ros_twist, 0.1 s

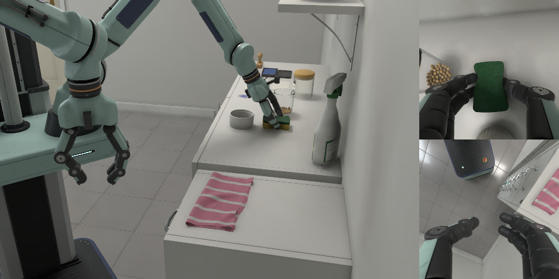R 585 61 1045, 0 0 -100, 34 94 0, 40, tips 0 -32 176, 15 31 178, -15 31 178. L 289 817 887, 25 43 -87, 77 -63 -9, 43, tips 0 32 176, 15 -32 177, -15 -33 177. Camera 1382 -171 1501, -76 49 -43, 54 84 0

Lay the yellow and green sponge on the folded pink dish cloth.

right_twist: {linear: {x: 0.000, y: 0.000, z: 0.000}, angular: {x: 0.00, y: 0.00, z: 0.00}}
right_gripper: {position: 0.041}
right_thumb: {thumb_x: 0.000, thumb_y: 0.000, thumb_z: 0.000}
right_index: {index_x: 0.000, index_y: 0.000, index_z: 0.000}
right_middle: {middle_x: 0.000, middle_y: 0.000, middle_z: 0.000}
left_twist: {linear: {x: -0.019, y: -0.011, z: 0.090}, angular: {x: 0.00, y: 0.00, z: 0.00}}
left_gripper: {position: 0.027}
left_thumb: {thumb_x: 0.000, thumb_y: 0.000, thumb_z: 0.000}
left_index: {index_x: 0.000, index_y: 0.000, index_z: 0.000}
left_middle: {middle_x: 0.000, middle_y: 0.000, middle_z: 0.000}
